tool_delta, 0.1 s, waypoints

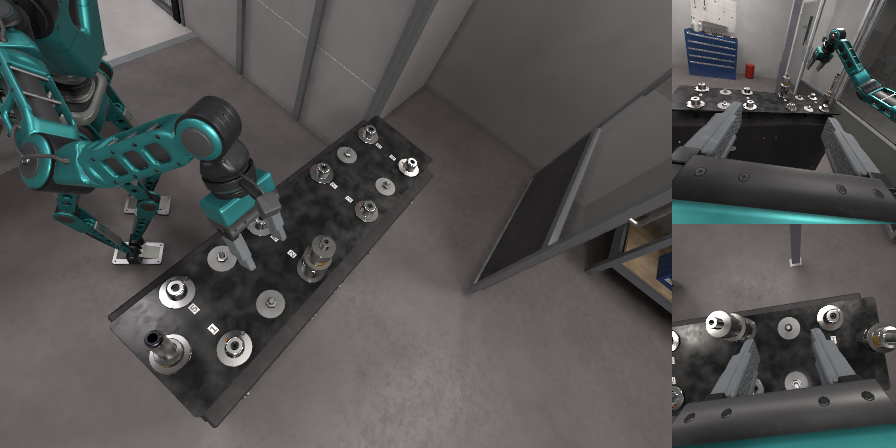R 13 499 231, 40 87 -30, -60 0 -80, 62. L -210 445 934, 53 7 -85, -85 -5 -53, 94. Camera 730, 23 84 49, 96 -27 0

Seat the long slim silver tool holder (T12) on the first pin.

R493548484499500501500 L500500500
